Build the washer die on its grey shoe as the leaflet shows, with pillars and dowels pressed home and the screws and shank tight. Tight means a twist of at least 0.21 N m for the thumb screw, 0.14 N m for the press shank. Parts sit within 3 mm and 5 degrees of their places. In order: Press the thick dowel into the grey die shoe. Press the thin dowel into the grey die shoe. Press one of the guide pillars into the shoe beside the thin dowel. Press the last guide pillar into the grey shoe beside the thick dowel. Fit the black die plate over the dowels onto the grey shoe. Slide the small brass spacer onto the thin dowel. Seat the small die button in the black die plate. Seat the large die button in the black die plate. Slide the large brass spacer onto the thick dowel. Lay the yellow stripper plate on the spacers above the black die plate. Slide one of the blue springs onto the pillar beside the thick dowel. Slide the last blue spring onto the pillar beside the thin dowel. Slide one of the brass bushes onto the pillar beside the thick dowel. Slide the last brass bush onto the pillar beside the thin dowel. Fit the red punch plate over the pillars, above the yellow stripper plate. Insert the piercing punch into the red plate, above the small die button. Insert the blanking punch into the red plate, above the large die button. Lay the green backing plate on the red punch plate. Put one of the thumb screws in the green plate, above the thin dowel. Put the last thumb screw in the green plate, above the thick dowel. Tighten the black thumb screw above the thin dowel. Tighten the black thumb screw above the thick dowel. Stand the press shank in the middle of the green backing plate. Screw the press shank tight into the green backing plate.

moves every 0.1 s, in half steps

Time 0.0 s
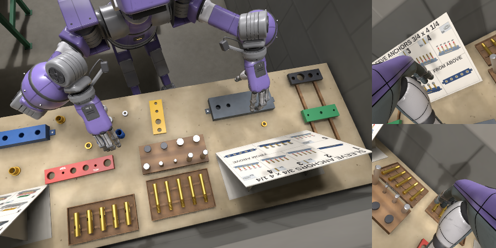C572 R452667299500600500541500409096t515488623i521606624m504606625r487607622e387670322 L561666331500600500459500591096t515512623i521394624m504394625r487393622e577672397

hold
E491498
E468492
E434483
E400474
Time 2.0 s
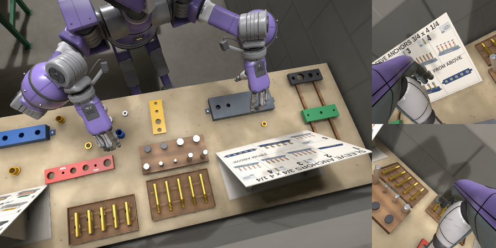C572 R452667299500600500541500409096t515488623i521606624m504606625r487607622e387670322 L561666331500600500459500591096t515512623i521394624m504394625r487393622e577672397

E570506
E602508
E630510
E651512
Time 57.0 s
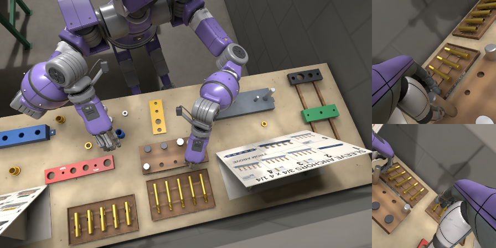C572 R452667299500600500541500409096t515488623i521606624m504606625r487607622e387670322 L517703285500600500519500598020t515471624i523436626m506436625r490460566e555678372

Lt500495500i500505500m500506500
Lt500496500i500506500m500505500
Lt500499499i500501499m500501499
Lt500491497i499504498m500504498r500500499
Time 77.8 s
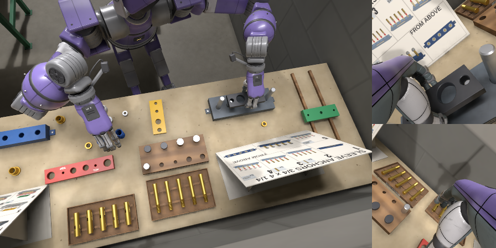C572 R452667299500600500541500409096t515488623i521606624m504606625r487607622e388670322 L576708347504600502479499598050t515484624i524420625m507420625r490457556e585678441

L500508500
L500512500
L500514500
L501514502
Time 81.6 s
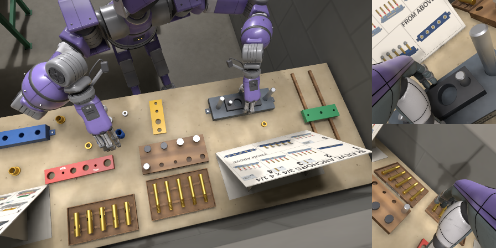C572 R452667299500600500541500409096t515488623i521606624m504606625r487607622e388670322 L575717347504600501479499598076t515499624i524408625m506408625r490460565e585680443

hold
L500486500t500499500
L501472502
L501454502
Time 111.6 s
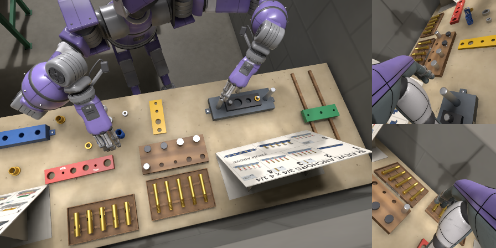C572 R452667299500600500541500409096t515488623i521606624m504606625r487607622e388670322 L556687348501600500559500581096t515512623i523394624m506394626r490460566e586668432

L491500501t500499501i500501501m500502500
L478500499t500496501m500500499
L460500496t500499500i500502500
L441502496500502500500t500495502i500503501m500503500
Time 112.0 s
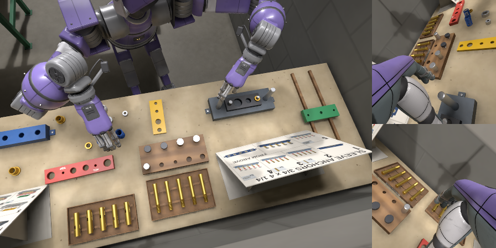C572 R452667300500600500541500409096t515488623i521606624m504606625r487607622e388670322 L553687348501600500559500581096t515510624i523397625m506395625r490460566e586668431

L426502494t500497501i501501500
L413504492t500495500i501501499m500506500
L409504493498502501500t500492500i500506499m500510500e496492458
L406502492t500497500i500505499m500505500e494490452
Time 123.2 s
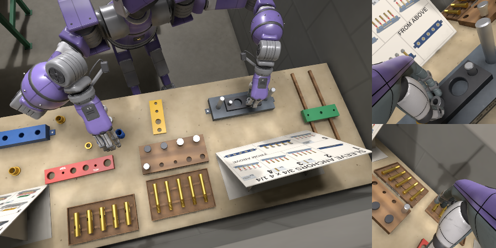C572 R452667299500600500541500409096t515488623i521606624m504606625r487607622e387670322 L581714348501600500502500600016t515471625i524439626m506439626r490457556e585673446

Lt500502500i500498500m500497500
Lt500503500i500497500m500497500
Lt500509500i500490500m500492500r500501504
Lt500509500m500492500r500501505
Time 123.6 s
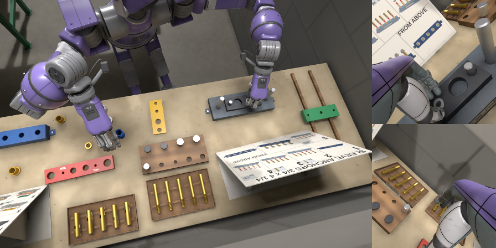C572 R452667299500600500541500409096t515488623i521606624m504606625r487607622e387669322 L581714348501600500502500600025t515475625i524435625m506434626r490457557e585673446

Lt500508500r500501505
Lt500501500r500501505
Lt500498500r500501505
Lt500497500r500501504
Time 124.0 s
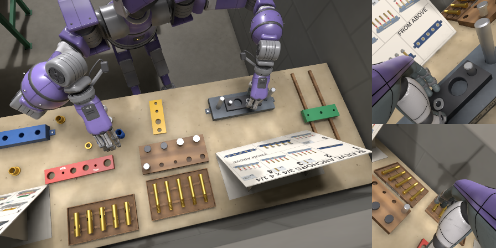C572 R452667300500600500541500409096t515488623i521606624m504606625r487607622e387669322 L581714348501600500502500600036t515480625i524429625m506428626r490459564e585673446

hold
hold
L502486499
L502472499e502488499
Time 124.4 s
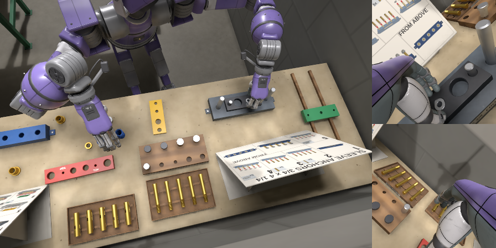C572 R452667299500600500541500409096t515488623i521606624m504606625r487607622e387669322 L581712348501600500502500600035t515478625i524429625m506428626r490460566e585672446

L499452498
L500440500
L499432498
L497432499
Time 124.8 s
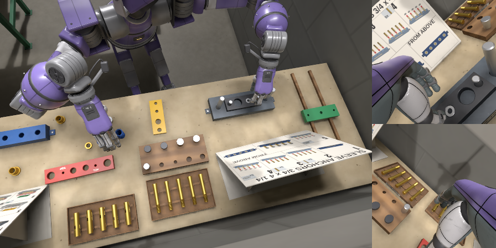C572 R452667300500600500541500409096t515488623i521606624m504606625r487607622e387669322 L581702348501600500501500600035t515478625i524429625m506428626r490460566e585670444

L487436498500504500500
L476448499500506500500t500501500i500498500m500499500
L456462497500510500500
L438472494500514500500t500502500i500498500m500498500
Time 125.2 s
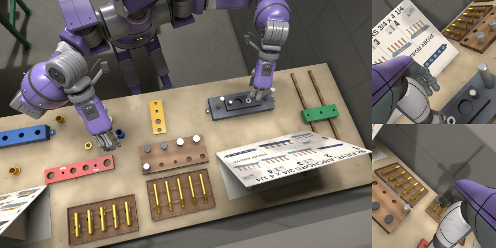C572 R452667300500600500541500409096t515488623i521606624m504606625r487607622e387669322 L576691347501600500506500600036t515479625i524427625m506428626r490460566e585668441

L420482492501518502500
L410490492501520502500t500502500i500498500m500498500e502490473
L404496493500520500500t500502500m500498500
L406500492500520500500i500498500
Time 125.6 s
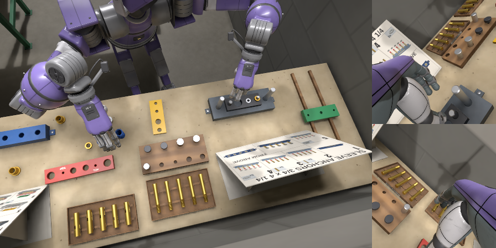C572 R452666299500600500541500409096t515488623i521606624m504606625r487607622e387669323 L559688346501600500519500598041t515481625i524425625m506425626r490460566e586666435

L406500492500522500500t500503500i500498500m500498500
L406498492501522502500t500502500
L407496494499520503500t500503500i500497500m500497500e497490453
L406498492499520503500i500498500e494488448
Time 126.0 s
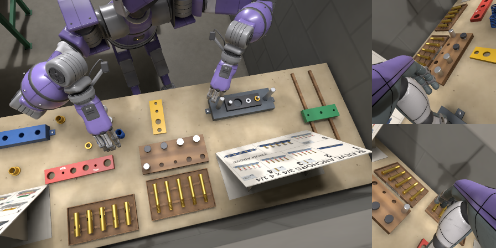C572 R452667299500600500541500409096t515488623i521606624m504606625r487607622e387669323 L539688344500600500533500594046t515483625i524423625m506423626r490460566e585665426

L408502491500518500500t500502500i500498500m500498500e491490442
L407508489500518500500t500502500i500498500m500498500e488492435
L408510488500516500500
L412510486500514500500
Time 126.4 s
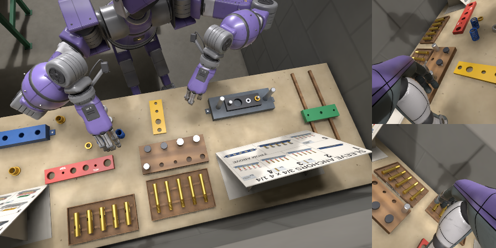C572 R452667300500600500541500409096t515488623i521606624m504606625r487607622e387670322 L518689342501600500546500589051t515486625i524420625m506420626r490460566e583663413

L407510486498514501500
L408512488499512503500
L410514487501510502500
L409514485500510500500t500501500i500499500m500499500e460488426
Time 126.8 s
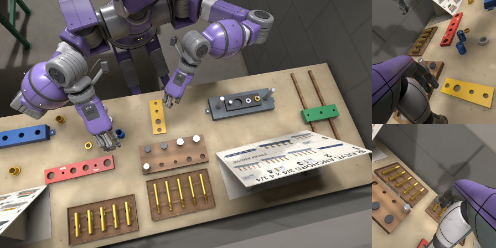C572 R452667300500600500541500409096t515488623i521606624m504606625r487607622e387670322 L499692339500600501553499585051t515486625i524420625m506420626r490460566e576662397

L411516484500512500500
L410514483498512501500
L408516484498512501500
L407514482498510501500t500501500
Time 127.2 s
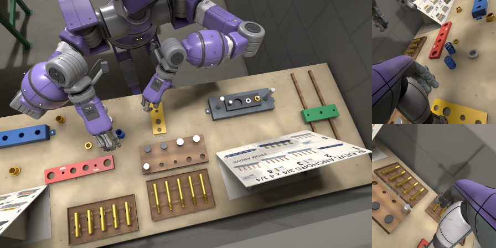C572 R452667299500600500541500409096t515488623i521606624m504606625r487607622e387669322 L480695335500600500560500580053t514487625i524419625m506419626r490460566e566661382

L405516483500510500500
L408516484500512500500i500499500m500499500e431496441
L411516484498512501500e431496448
L411514484498512501500
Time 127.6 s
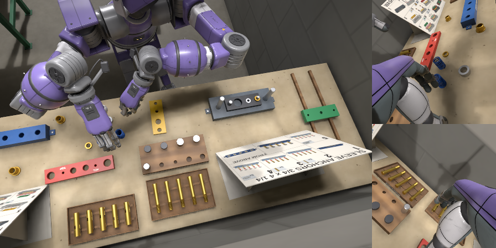C572 R452667300500600500541500409096t515488623i521606624m504606625r487607622e387669322 L461698332501600500566500575054t514487625i524419625m506418626r490460566e551660369

L410516487498510501500
L411516489498510501500t501501500
L410522487498510501500
L414524487501510502500e428492474
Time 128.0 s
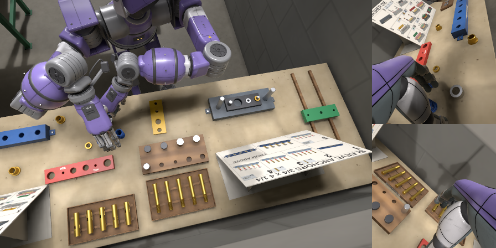C572 R452667300500600500541500409096t515488623i521606624m504606625r487607622e387670322 L442702329501600500572500570055t515488625i524419625m506418626r490460566e536662361

Re500500500 L432530488501508502500e443484483
L449536489498506501500e458494488
L469550491e470522490
Re500498500 L479552492
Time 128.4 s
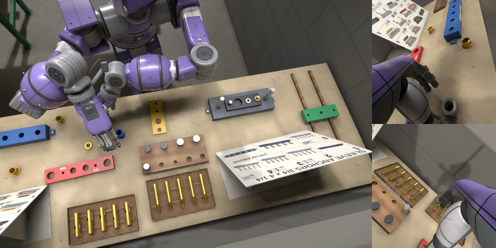C572 R452666299500600500541500409096t515488623i521606624m504606625r487607622e387669323 L433710327501600500574500567055t515488625i524419625m506418626r490460566e525662357

L487556494
L491550496
L493540497
L498536501
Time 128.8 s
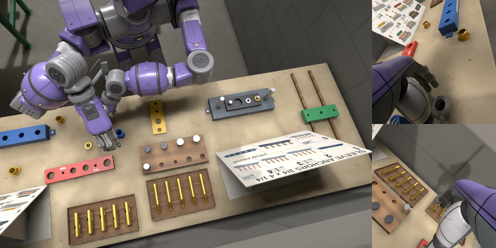C572 R452667300500600500541500409096t515488623i521606624m504606625r487607622e387669322 L431720326500600500574500567055t515488625i524419625m506418626r490460566e523668356

L501528502
L501524502
L500514500
hold
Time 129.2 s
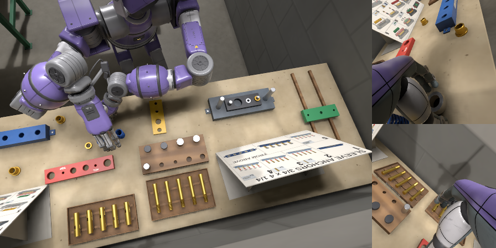C572 R452667299500600500541500409096t515488623i521606624m504606625r487607622e387670322 L431724327500600500574500567055t515488625i524419625m506418626r490460566e523672356

L500500500
hold
Lt500497500i499503500m500503500
L502500499i499501500m500502500
L502500496t500493499i499504500m500504499r500500498
L502500496t499500500i500501500m500501500r500500501
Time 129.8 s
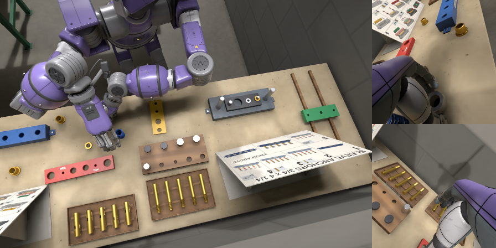C572 R452667299500600500541500409096t515488623i521606624m504606625r487607622e387669322 L431724326500600500574500567049t515485624i523421625m506421625r490460565e524672356

Lt500496500i500503500m500503500r499500500
Lt500501500i501500500m501500500r500500501
Li500501500m500501500
Lt500498500i500503500m500503500
Lt500496500i500505500m500505500
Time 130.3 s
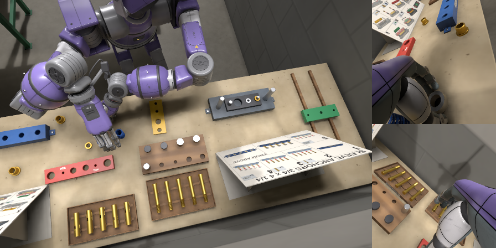C572 R452667299500600500541500409096t515488623i521606624m504606625r487607622e387669322 L431724326500600500574500567045t515484624i524423626m506423625r490460566e524672357

Lt500495500i500505500m500505500
Lt500496500i500505500m500505500
Lt500496500i500505500m500505500
Lt500496500i500506500m500505500
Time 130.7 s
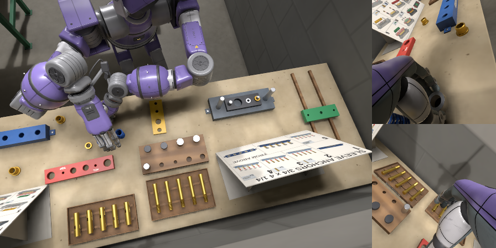C572 R452667299500600500541500409096t515488623i521606624m504606625r487607622e387669322 L431724326500600500574500567033t515478624i524430626m506430625r490460566e524672357

Lt500496500i500506500m500505500
Lt500499500i500501500m500501500
Lt500494499i500502499m500502499r500500499
Lt501489498i499504499m500504498r500500497
Li499504499
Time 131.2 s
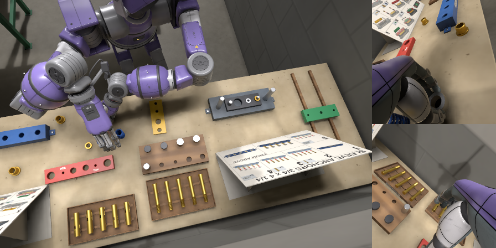C572 R452667299500600500541500409096t515488623i521606624m504606625r487607622e387670322 L431724326500600500574500567030t515477624i524432626m506432625r490460564e524672357

Lt501489498i499506499m500506498r500500497
Lr500500497
hold
Lr500500497
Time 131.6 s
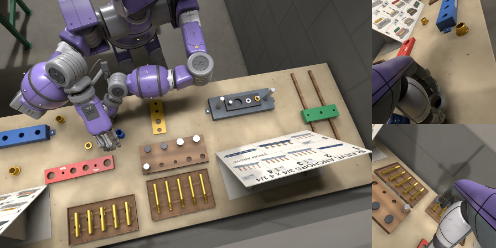C572 R452667299500600500541500409096t515488623i521606624m504606625r487607622e387669322 L431724326500600500574500567029t515477624i524433626m506432625r490460561e524672357

hold
L500490500r500499497
L501478502
L503468501
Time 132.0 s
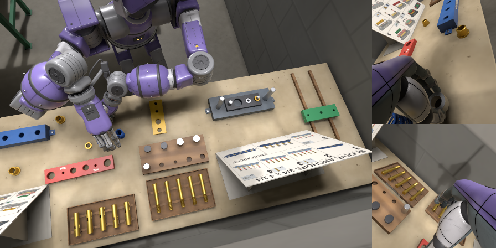C572 R452667299500600500541500409096t515488623i521606624m504606625r487607622e387670322 L431721326500600500574500567029t515477625i524433626m506433625r490459557e524671357

L506460501r500499499
L510442501
L513428502
L521422504r500499499e518442510
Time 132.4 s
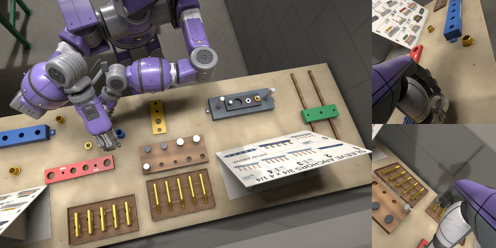C572 R452667299500600500541500409096t515488623i521606624m504606625r487607622e387670322 L433711326500600499574500567029t515477625i524433626m506433625r490458557e526665357

Re502502499 L530422507500498500500e526440515
L544432506500494500500
L556450508502490499500
L572462510500486500500
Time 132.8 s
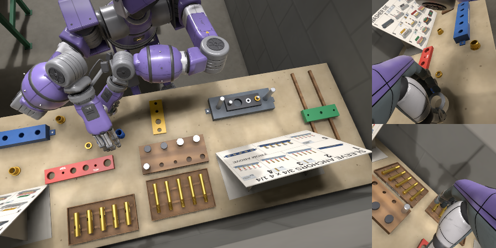C572 R452667299500600500541500409096t515488623i521606624m504606625r487607622e388670322 L443696328500600499570500571029t515477625i524433626m506433625r490457556e533656361

L585478516500486500500
L592484516502484499500e579490541
L594488515502482499500e577494545
L597488516502482499500e576492552
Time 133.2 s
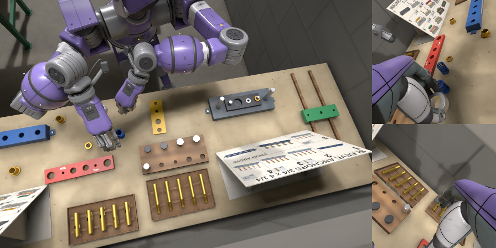C572 R452667299500600500541500409096t515488623i521606624m504606625r487607622e387670322 L462693331500600499561501579029t515477625i524433626m506433625r490457556e548654369

L595488517500482500500
L595488517500484500500
L595490517502482499500
L595492514502482499500
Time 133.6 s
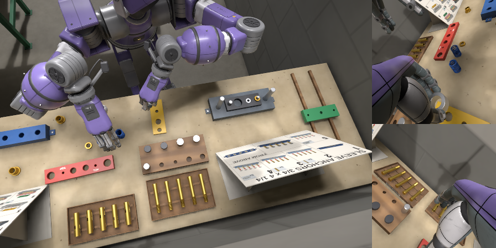C572 R452667300500600500541500409096t515488623i521606624m504606625r487607622e387670322 L482691335500600499551501586029t515477625i524433626m506433625r490457556e563654381

L594488513502484499500
L597488516502484499500e556502576
L593488518502482499500e549500576
L590488517500482500500e542504575
